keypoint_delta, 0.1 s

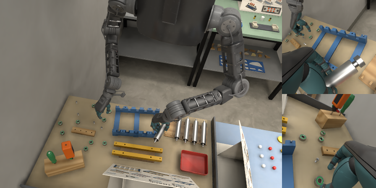R -156 1147 758, 2 100 0, -68 2 -73, 23, tips 15 21 124, 15 73 125, 6 43 74, -10 41 65. L 178 1044 618, 25 96 -16, 82 -29 -49, 26, tips 15 -26 124, 21 -67 125, 4 -68 125, -12 -67 122. Base. Camera 1211, 5 78 63, 100 -6 0

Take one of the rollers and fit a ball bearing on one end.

R501507499499500505493499499t500500500i500500500m500500499r500500500 L509499508466504483503496482t500477493i500513496m500507498r500505498 B500500500
